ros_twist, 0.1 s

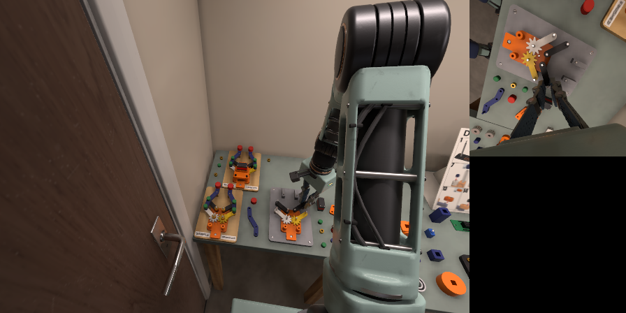R 459 -39 856, 0 0 -100, 76 65 0, 13. Base. Camera -1 146 1536, 68 10 -73, 14 -99 0

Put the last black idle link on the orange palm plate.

twist: {linear: {x: 0.002, y: 0.000, z: -0.026}, angular: {x: 0.00, y: 0.00, z: 0.00}}
gripper: {position: 0.007}
cmd_vel: {linear: {x: 0.000, y: 0.000}, angular: {z: 0.00}}
